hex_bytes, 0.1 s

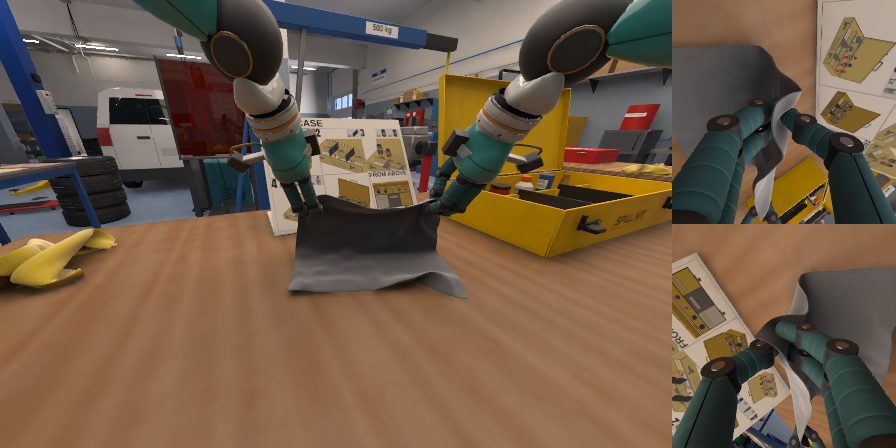R 174 117 379, -17 83 53, -11 52 -85, 0, tips 0 -6 145, 12 1 146, -12 3 147. L -44 116 380, 18 83 53, -11 -52 85, 0, tips 0 6 146, 12 -4 147, -12 -5 148. Base. Head 0 22. Camera 1076, 0 37 93, 100 0 0

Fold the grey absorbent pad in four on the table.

8188738067E981C7F7FFF80080080080080080080080080081778E8077FF81780FFFF800800800800800800800800800800800800800800
